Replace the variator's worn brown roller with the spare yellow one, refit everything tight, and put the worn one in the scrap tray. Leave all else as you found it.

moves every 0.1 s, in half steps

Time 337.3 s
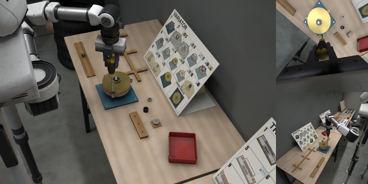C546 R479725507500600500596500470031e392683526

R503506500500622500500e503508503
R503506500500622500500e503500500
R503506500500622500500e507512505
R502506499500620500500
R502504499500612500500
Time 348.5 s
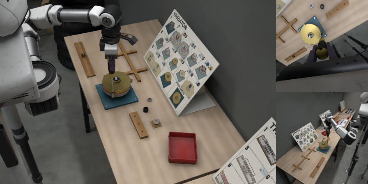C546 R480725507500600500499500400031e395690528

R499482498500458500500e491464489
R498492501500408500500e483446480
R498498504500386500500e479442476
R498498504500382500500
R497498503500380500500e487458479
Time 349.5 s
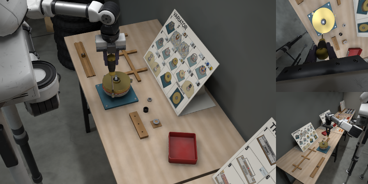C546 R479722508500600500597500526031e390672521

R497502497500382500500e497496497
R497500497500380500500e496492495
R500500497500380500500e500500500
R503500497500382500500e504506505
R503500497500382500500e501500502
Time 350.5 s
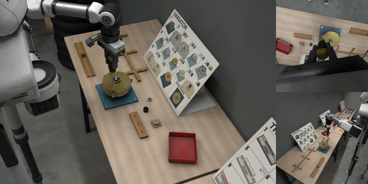C546 R479723506500600499424501565031e391672521

R503502500500380500500e504502502
R503502500500388500500e504508505
R503510500500430500500e505516509
R502516499500474500500e505524512
R500512500e504518507
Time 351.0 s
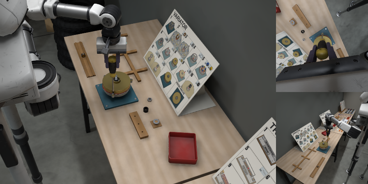C546 R480725506500600500400500495031e392675523

Re500508503
hold
hold
R500504500502548499500
R498504501502598499500
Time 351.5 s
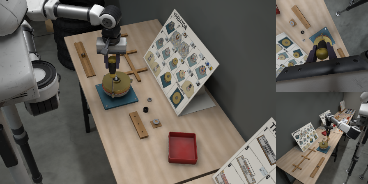C546 R480725506500600500400500507031e392677524

R498504501500618500500e504546517
R498504504500620500500e499526508
R497504503502622499500e492500497
R497504503502622499500e492498497
R497504503502620499500e493502498
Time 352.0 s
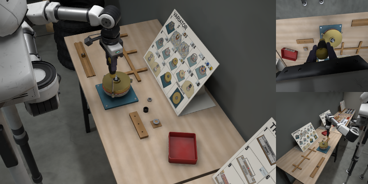C546 R479725506500600499460500592031e393682526

R498504504502620499500e496502498
R500504506500620500500e498506501
R501504504500622500500e497498500
R501502504502622499500e498506501
R501502502502620499500e497502500
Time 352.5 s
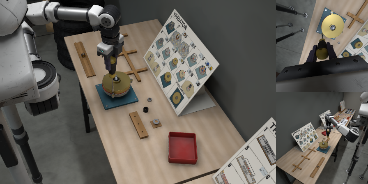C546 R479725507499600499554501584031e392683526

R503502503502620499500e499498498
R503502503500620500500e498502501
R503504503499620498500e497500500
R503504503500620500500e500506503
R501504502502620499500e499500498
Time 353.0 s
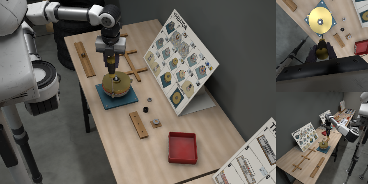C546 R480725508499600500598501480031e393683526

R503504500500620500500e498502501
R503504500500620500500e501502502
R503504500500620500500e509518508
R503504500500620500500
R502502499500612500500
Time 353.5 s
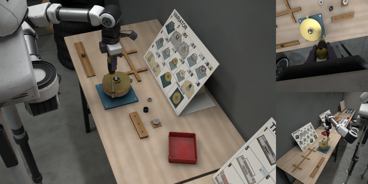C546 R480725507500600500527500404031e394687528

R500492500500570500500
R498482501502518499500
R498482501502456499500e491466489
R498490501500408500500e483450483
R498496501500386500500e480440477
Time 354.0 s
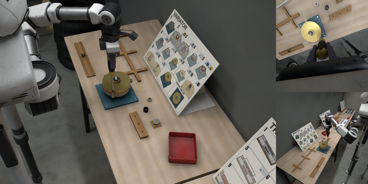C546 R480723507500600501520501402031e394685527

R497500500500382500500
R497500500500382500500e486458481
R497500500499382498500
R497500500499382498500e489466481
R496500498500380500500e492478488
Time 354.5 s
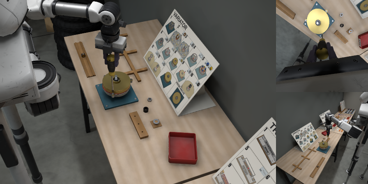C546 R479723508500600500598500482031e390673521

R497500497500380500500e499500498
R499500498500382500500e496498498
R499500498500382500500e497494497
R500498497500382500500e501500502
R502498496500382500500e503504503
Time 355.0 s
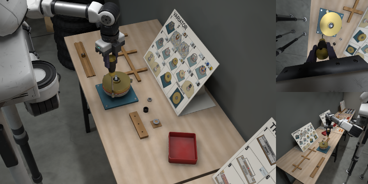C546 R479723507499600500561501579031e390672521

R503498497500380500500e500498500
R502500499500380500500e498502501
R500500497500382500500e500506503
R502500499500382500500e500500500
R502502499500380500500e501502502
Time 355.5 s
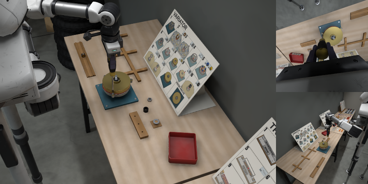C546 R479723506500600499458501591031e390672521

R503502500500380500500e504506505
R503504500500382500500e504500502
R503504500500382500500e503498500
R503504500501388502500e504500502
R502510499500430500500
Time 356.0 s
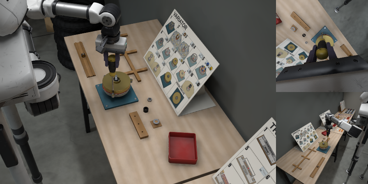C546 R480724506501600500401501516031e391672522

R500516500500474500500
R499512498
hold
R500504500
hold
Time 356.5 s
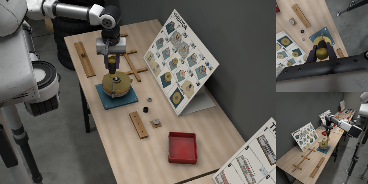C546 R480725506500600500400500495031e391673522

R498504501500508500500
R498504501500548500500
R498504501500592500500
R498504501500616500500
R498504501500620500500e506540516
